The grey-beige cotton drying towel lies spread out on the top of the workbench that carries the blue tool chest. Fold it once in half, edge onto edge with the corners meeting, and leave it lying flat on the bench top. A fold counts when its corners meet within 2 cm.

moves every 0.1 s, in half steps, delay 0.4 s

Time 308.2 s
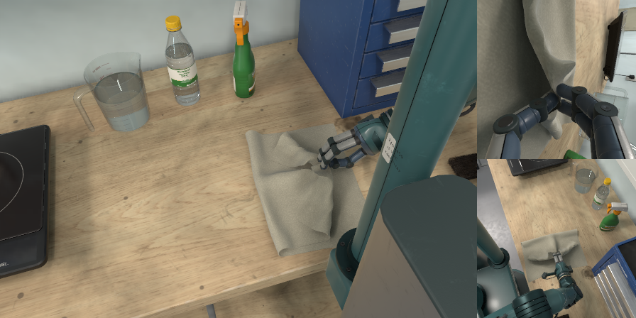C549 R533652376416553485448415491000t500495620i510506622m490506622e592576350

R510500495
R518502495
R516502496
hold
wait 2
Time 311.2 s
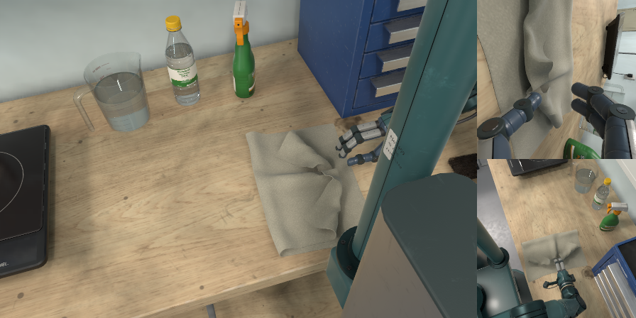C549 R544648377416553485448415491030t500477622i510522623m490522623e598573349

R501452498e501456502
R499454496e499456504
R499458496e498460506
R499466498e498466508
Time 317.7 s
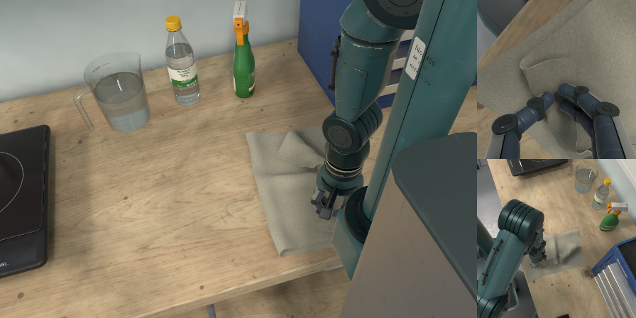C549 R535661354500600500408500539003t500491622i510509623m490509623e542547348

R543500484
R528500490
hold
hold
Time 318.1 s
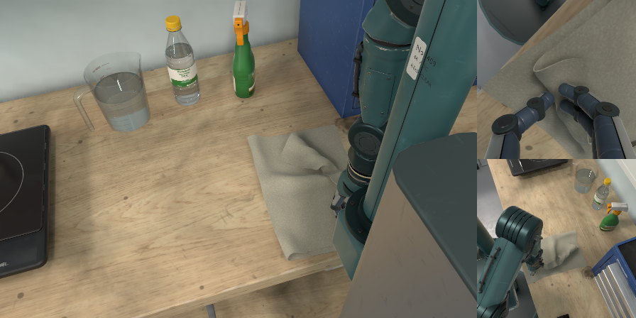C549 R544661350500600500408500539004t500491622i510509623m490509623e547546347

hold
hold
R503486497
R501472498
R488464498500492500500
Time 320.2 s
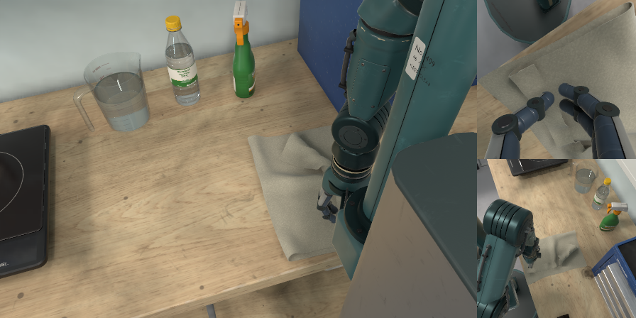C549 R535654348501600500402501522004t500490622i510509623m490509623e545540342

R509500547503472478500
R504502528502482486500
R503500509i500502500
hold
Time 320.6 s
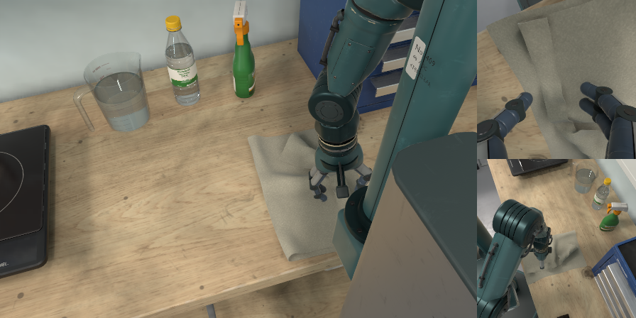C549 R537651361518598499402518501056t500464623i510534624m490534624e545541347

Rm500501500
hold
hold
R511518497
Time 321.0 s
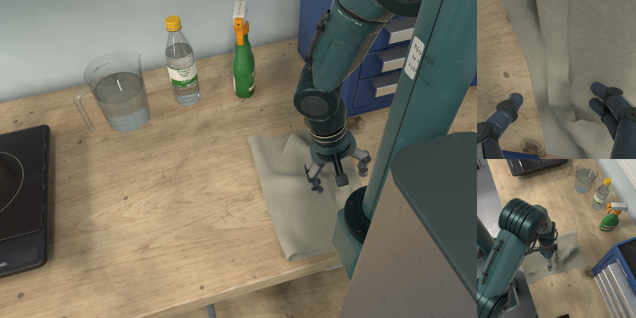C549 R538651366526597502404526490069t500458623i510541623m490541623e543544349

R522536496
R526534497
R523522499
R525510501
R530502503
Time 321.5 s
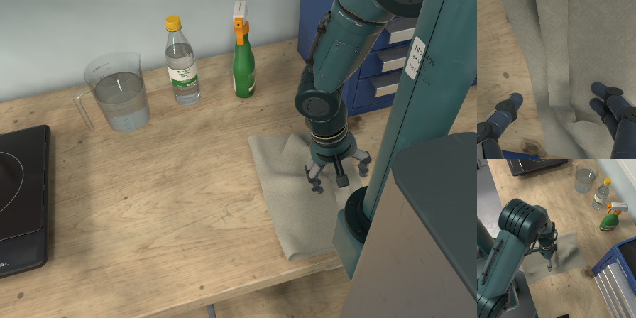C549 R539653366526597503404526490069t500458623i510541623m490541623e543545350

R532498504
R533494502
R531490501
R534488500
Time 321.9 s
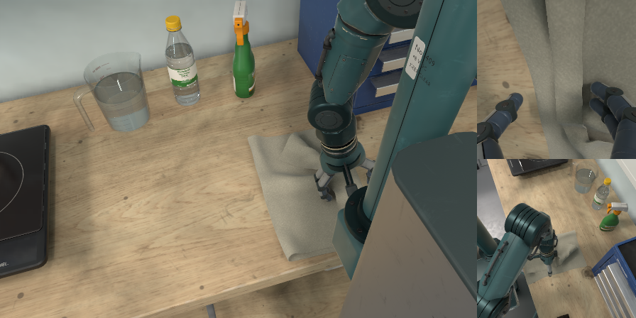C549 R544658366526597503404526490069t500458623i510541623m490541623e544549352

R538490499
R541492496
R541498496
R537502495
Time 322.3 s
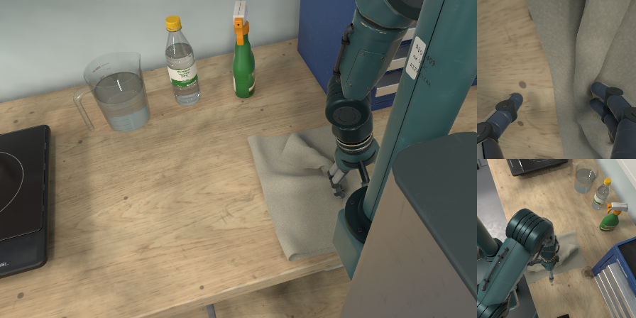C549 R550657367526597503404526490069t500458623i510541623m490541623e549548353

R522502496
hold
hold
hold
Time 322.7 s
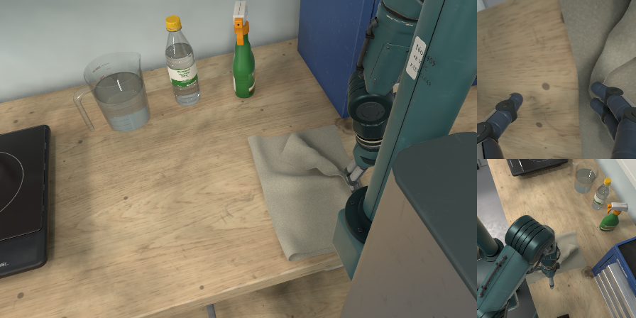C549 R558656367526597503404526490069t500458623i510541623m490541623e555546353

hold
R497500491500516500500
R490500484500532500500
R482500482500538500500
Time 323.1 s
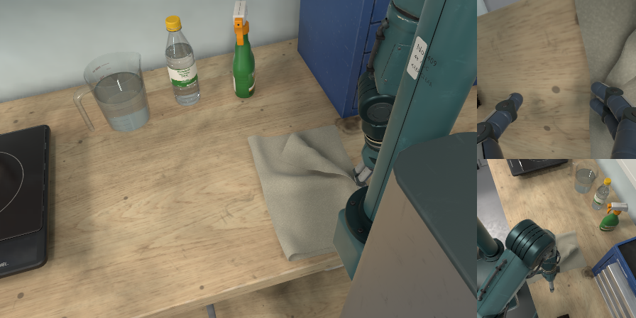C549 R561656366526597503404526490069t500458623i510541623m490541623e557546353

R479502481500538500500
R479502481500536500500
R481502481500536500500
R481502480500538500500
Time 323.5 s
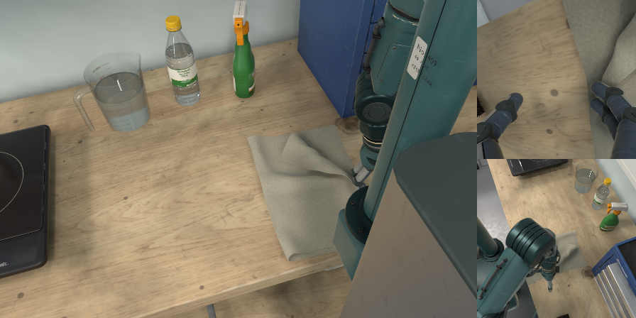C549 R560656365526597500403526501069t500458623i510541623m490541623e556546353

R484502478499538502500
R486504477499536502500
R489504474500536500500
R494502471500538500500
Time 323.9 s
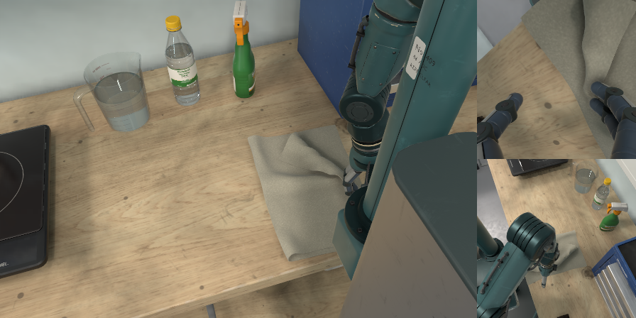C549 R555657361525597493408526528069t500458623i510541623m490541623e552546354

R500502466500536500500
R507500463500530500500
R513498458500524500500
R520498456499514502500
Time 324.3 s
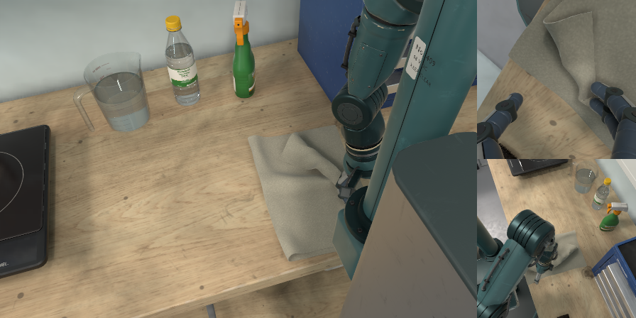C549 R551658357522597487417526549069t500458623i510541623m490542623e549547354

R523500459
R518500474
hold
hold
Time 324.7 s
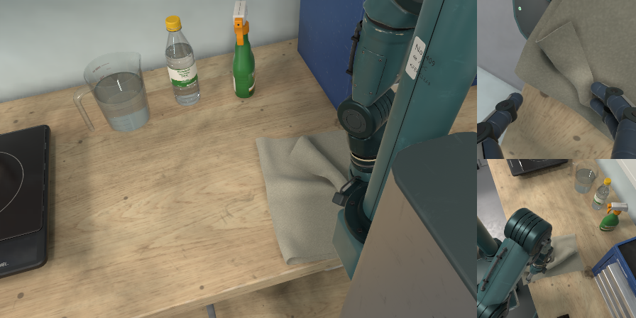C549 R552658349518597482433526570069t500458623i510541623m490542623e549546352

hold
hold
hold
hold
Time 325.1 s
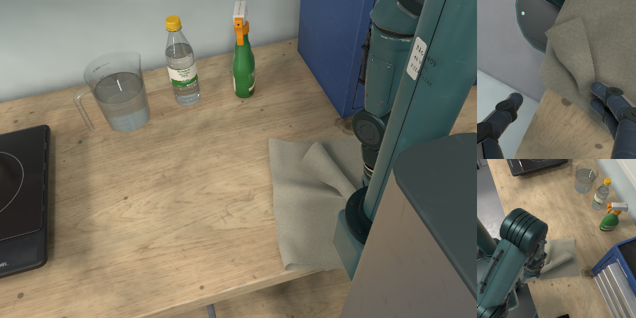C549 R555658343517597481434525571069t500458623i510541623m490542623e549546350

hold
R500488500
R499474504
R495458509
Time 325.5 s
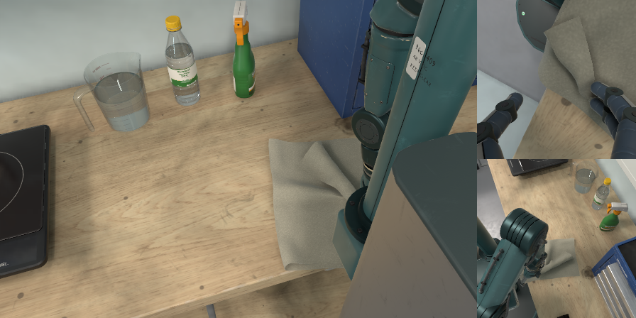C549 R555658343517597481434526571069t500458623i510541623m490542623e549546350

R488446517t500504500i500497500m500496500
R467452540505496504500t500512500i500489500m500488500
R445466565510492509500i500489500
R433476574511490512500i500489500m500488500
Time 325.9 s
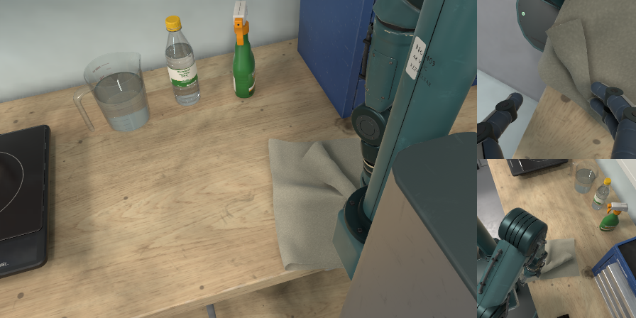C549 R554655344517597481434526571069t500458623i510541623m490542623e550543349

R432484573511490512500t500506500i500488500m500488500
R432498571512492510500t500511500i500488500m500488500
R435510570512494510500t500512500i500487500m500487500
R435518570509494511500t500513500i500487500m500487500
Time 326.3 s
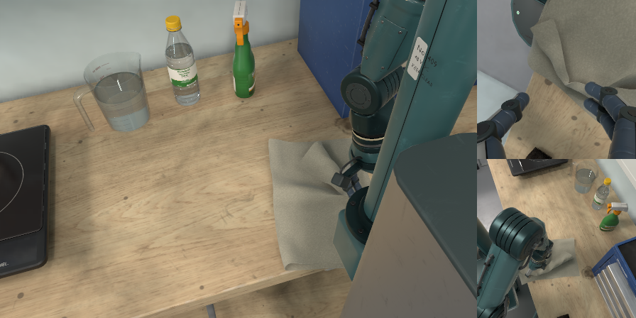C549 R547646353514598485431521570052t500466623i510533624m490533623e554536347

R436526572509494511500t500513499i500489499m500489499
R438532573510494509500t500505499i500496499m500497499
R442534566510496509500t500504500i500496500m500497500
R463524539506498508500t500502499i500498499m500499499
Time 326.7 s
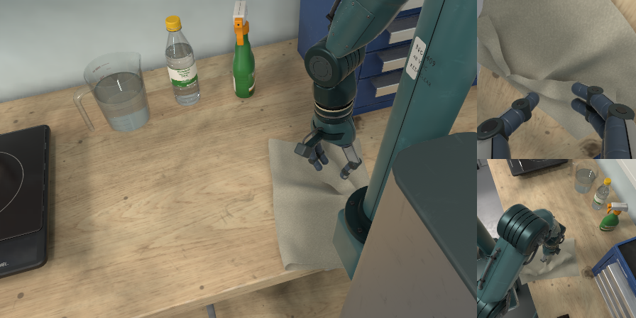C549 R534644367509599492427512567032t500475623i510522624m490522623e550540351

Rt500505498i500496499m500496499
R502500499t500501500i500499500m500499500
Rt500503499i500497499m500498499
R504502501t500500501i500500501m500500501
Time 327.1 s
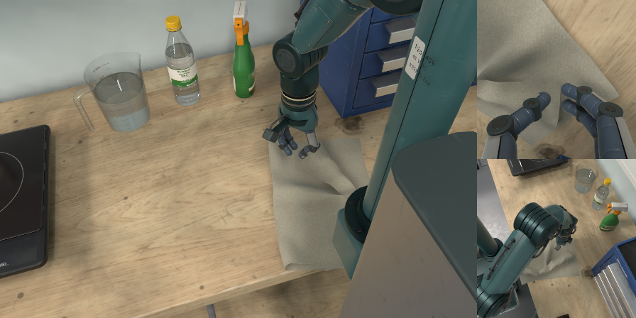C549 R518651385502600499423502564010t500487622i510511623m490511623e543550358

R509522519t500501500i500499500m500499500
R516542536t500500501i500501501m500500501
R517542532
R513530519
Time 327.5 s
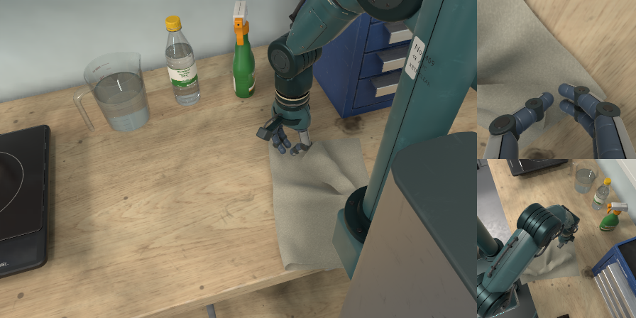C549 R516653387500600500423500564004t500490621i510508623m490509622e543552359

R506516506
R502506501
R494502505502498501500
R486502512500496500500
